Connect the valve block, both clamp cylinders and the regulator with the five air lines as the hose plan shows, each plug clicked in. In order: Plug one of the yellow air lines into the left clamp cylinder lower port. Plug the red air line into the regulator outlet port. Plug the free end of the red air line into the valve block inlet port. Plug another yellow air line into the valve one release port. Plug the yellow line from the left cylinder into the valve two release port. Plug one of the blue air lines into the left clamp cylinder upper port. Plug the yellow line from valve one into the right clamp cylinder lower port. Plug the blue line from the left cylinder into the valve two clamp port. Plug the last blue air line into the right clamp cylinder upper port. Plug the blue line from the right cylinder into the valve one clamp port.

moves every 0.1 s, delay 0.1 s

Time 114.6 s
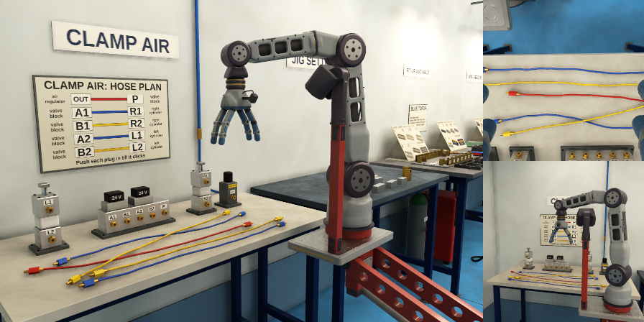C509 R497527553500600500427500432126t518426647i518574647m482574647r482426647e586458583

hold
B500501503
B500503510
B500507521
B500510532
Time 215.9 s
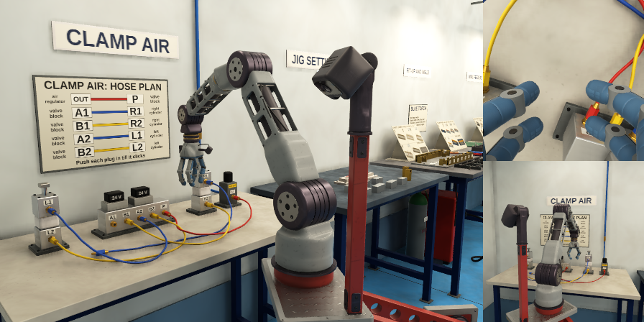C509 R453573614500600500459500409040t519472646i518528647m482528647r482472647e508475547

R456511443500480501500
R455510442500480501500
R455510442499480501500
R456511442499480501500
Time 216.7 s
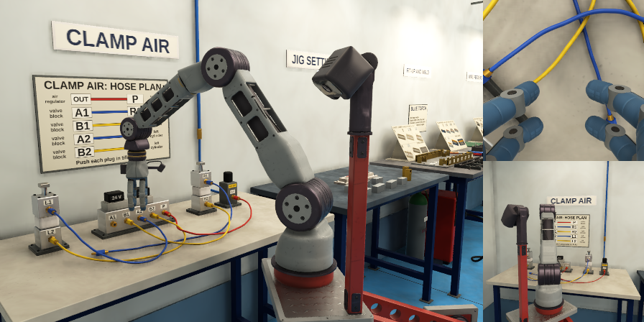C509 R414582564498600500518501402040t519472646i518528647m482528647r482472647e491475528

R463514452499483501500
R471520463499487501500
R480526474499491501500
R490527486499495501500
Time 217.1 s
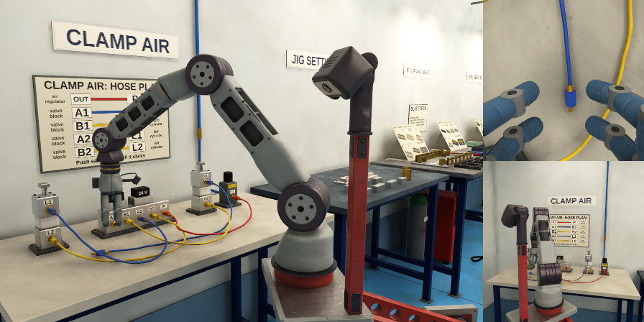C509 R399590546497600499540500408040t519472646i518528647m482528647r482472647e480480521

R496523494
R499513499500500500500
hold
hold
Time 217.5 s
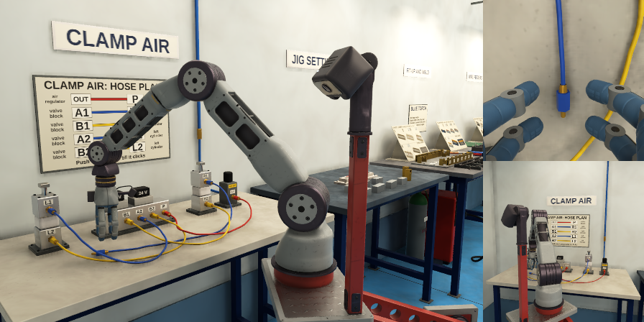C509 R397598543497600499543500410040t519472646i518528647m482528647r482472647e475484521

R500500500
R500502500t500501500i500498500m500498500r500502500
R500509500500501500500t500505500i500495500m500495500r500505500
R500516500i500495500r500505500
R500522500500502500500t500505500i500495500m500495500r500505500
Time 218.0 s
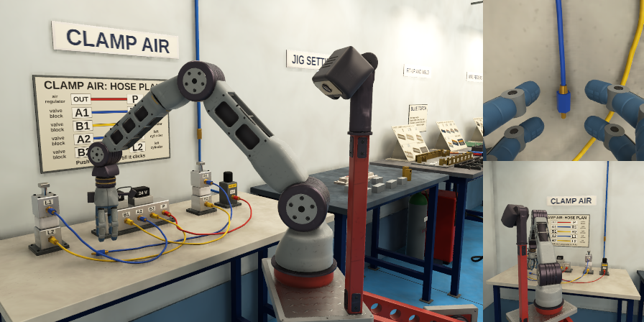C509 R397600543497600499542500409037t519473646i518526647m482526646r482474647e474485521

R500524499t500505500i500495500m500495500r500505500
R499520500t500505500i500495500m500495500r500505500
R500515500t500505500i500495500m500495500r500505500
R500510500t500505500i500495500m500495500r500505500
